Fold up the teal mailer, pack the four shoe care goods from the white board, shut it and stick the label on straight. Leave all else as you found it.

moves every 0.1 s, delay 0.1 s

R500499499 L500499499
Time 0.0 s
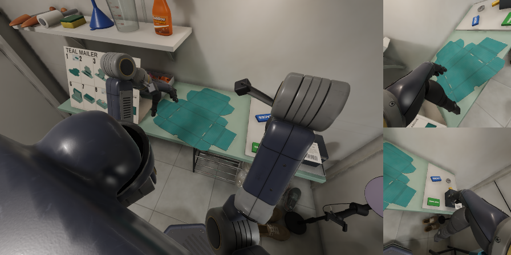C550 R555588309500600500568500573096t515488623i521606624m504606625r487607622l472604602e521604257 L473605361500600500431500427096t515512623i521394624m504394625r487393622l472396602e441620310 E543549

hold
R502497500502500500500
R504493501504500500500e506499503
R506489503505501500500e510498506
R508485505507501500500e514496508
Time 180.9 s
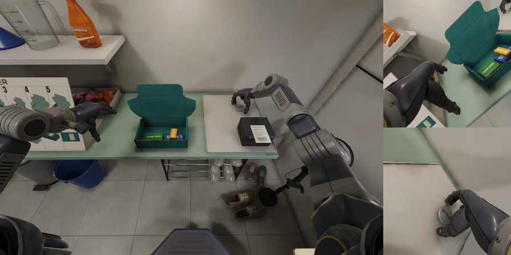C549 R565638400499600503450497587072t514503624i524590626m506590626r491541566l479539559e585589300 L420607341505597523479524405096t515513623i523394624m506394625r490460566l479461560e378594241 E500549

Rt501511500i500489500m500488500
Ri500495500m500494500
Rt500511500i500496500
Rt500512500
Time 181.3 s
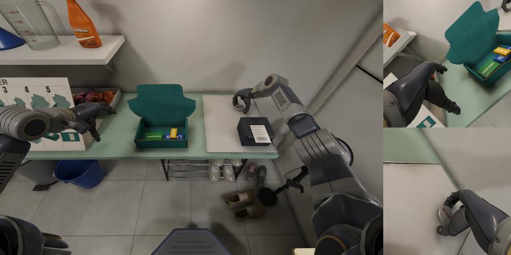C549 R566638400500600503450497587057t515506625i524578626m506577626r491541566l479539559e585589301 L420607342505597524479524405096t515513623i523394624m506394625r490460566l479461560e378594241 E500549

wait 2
Rt500505500i500498500m500497499
Rt501516499i499492499m500492498r499500498l500500498
Rt502530496i498486497m500486496r499500497
Rt503542491i498482495m499483494l500500497
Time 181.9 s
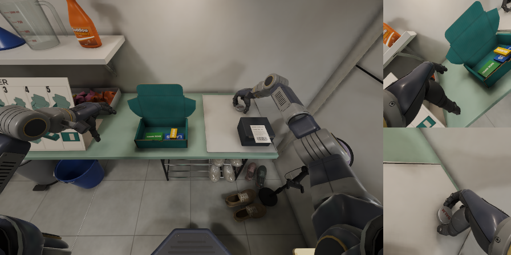C549 R566638400500600503450497587051t514507625i524573625m506573625r490541566l479539559e585589301 L420607342505597523479524405096t515513623i523394624m506394625r490460566l479461560e378594241 E500549

Rt503537492i499484496m499485495r500500497
Rt502529494i499487497m500488496r500500497l501501498
Rt501520497i499492498m500492498l501501498
Rt501511499i500496500m500496500r500500497l501501498
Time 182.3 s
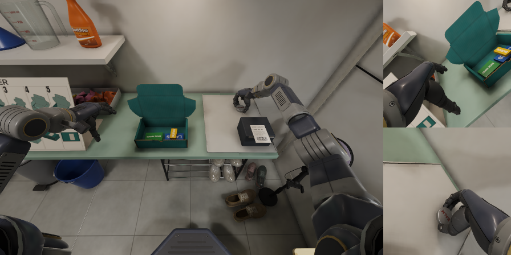C549 R566638400500600503450497587041t515512625i523568625m505568624r490540562l479540556e585589301 L420607342505597523479524405096t515513623i523394624m506394625r490460566l479461560e378594241 E500549

Rt500507499i500498500m500498500l500500498
Rt500506500i500499500m500499500r500501497l500500498
Rt500505500
Rm500499500r500501500l500500501
Rt501504500i500499500r500500502
R501498498i499500500m501500500r500500504l500499503
R500479498i499500500l501499503
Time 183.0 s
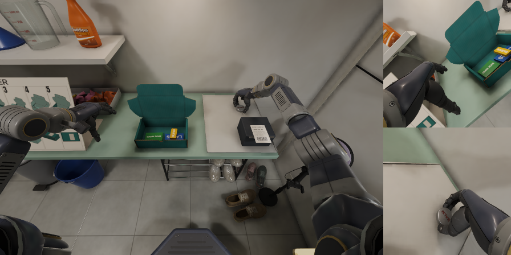C549 R566638400499600503450497587044t514510624i524569625m506569625r490541559l478540554e585590300 L420607342505597523479524405096t515513623i523394624m506394625r490460566l479461560e378594241 E500549

R498459495t500503500r500500503
R490456484i500499500m500499500l501500502
R481466471r500499502
R473482463l500500501e519510483
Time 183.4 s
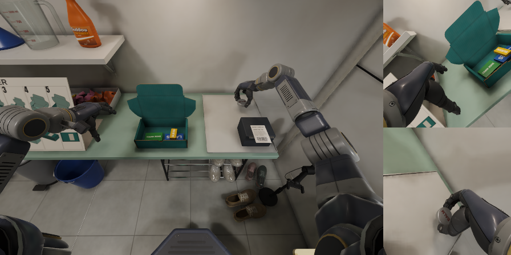C550 R564627398499600504450496587044t515510624i523570625m507570625r490541563l479539557e590587298 L420607341505597523479524405096t515513623i523394624m506394625r490460566l479461560e378594240 E500549

R468493459e516513482
R466499456e512516482
R467499454e509516483
R467500454r500500501e505515486
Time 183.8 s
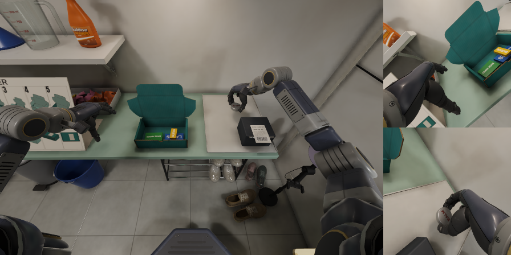C549 R550620380499600504451496587045t515510624i523570626m507570625r490540564l479539558e597593290 L420607341505597523479524405096t515513623i523394624m506394625r490460566l479461560e378594240 E500549

R465501456l500500501e501513490
R463501459e498510495
R461500464e494508501
R454500471e486504510
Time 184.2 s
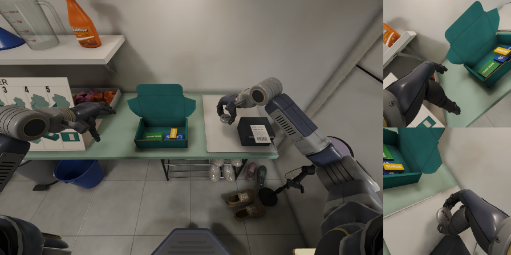C549 R537620364499600504451496587045t515510624i523570626m507570625r490540565l479539558e599599285 L420607341505597523479524405096t515513623i523394624m506394625r490460566l479461560e378594241 E500549

R448501478e478500519
R444500487e471496525
R444500494e466493528
R446499498e463492526
